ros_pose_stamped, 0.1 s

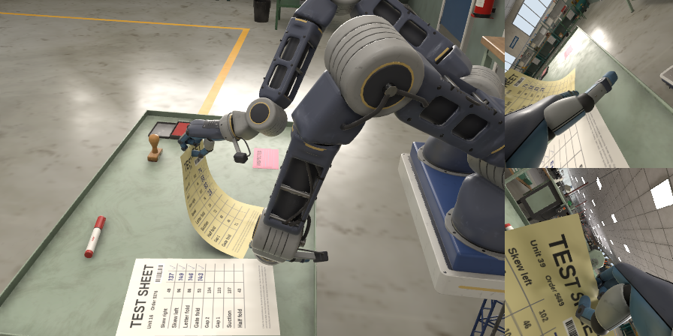R 813 -95 164, 45 -20 -87, 89 2 46, 0, tips 14 32 90, 16 42 92, 6 38 53, -8 36 47. L 596 137 23, -1 1 -100, -24 97 1, 66, tips 87 -45 64, 22 -118 84, 3 -129 85, -14 -119 85. Camera 574 872 695, 8 -86 -50, -99 -11 4
right_pose: {position: {x: 0.8129, y: -0.0949, z: 0.1637}, orientation: {x: 0.693, y: 0.674, z: 0.093, w: 0.238}}
right_gripper: {position: 0.0000}
right_thumb: {thumb_x: 0.0141, thumb_y: 0.0318, thumb_z: 0.0903}
right_index: {index_x: 0.0161, index_y: 0.0419, index_z: 0.0916}
right_middle: {middle_x: 0.0056, middle_y: 0.0377, middle_z: 0.0527}
right_ring: {ring_x: -0.0082, ring_y: 0.0358, ring_z: 0.0474}
left_pose: {position: {x: 0.5958, y: 0.1366, z: 0.0235}, orientation: {x: 0.120, y: -0.993, z: -0.004, w: 0.004}}
left_gripper: {position: 0.0657}
left_thumb: {thumb_x: 0.0867, thumb_y: -0.0451, thumb_z: 0.0644}
left_index: {index_x: 0.0219, index_y: -0.1181, index_z: 0.0845}
left_middle: {middle_x: 0.0035, middle_y: -0.1289, middle_z: 0.0854}
left_ring: {ring_x: -0.0143, ring_y: -0.1189, ring_z: 0.0848}

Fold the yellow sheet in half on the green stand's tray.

right_pose: {position: {x: 0.8213, y: -0.0970, z: 0.1641}, orientation: {x: 0.680, y: 0.676, z: 0.063, w: 0.278}}
right_thumb: {thumb_x: 0.0155, thumb_y: 0.0386, thumb_z: 0.0870}
right_index: {index_x: 0.0177, index_y: 0.0357, index_z: 0.0878}
right_ring: {ring_x: -0.0082, ring_y: 0.0350, ring_z: 0.0481}
left_pose: {position: {x: 0.5957, y: 0.1367, z: 0.0236}, orientation: {x: 0.120, y: -0.993, z: -0.004, w: 0.004}}
left_gripper: {position: 0.0658}
left_thumb: {thumb_x: 0.0862, thumb_y: -0.0445, thumb_z: 0.0643}
left_index: {index_x: 0.0219, index_y: -0.1179, index_z: 0.0846}
left_middle: {middle_x: 0.0034, middle_y: -0.1295, middle_z: 0.0848}
left_ring: {ring_x: -0.0142, ring_y: -0.1187, ring_z: 0.0848}
